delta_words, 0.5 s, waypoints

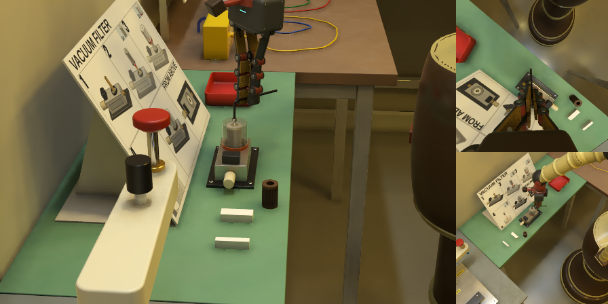R 34 490 1222, -5 100 1, 59 4 -81, 2. Camera 616, 0 44 90, 100 1 0

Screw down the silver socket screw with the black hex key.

R left 2 up 4 away 2 ccw 5 close 2
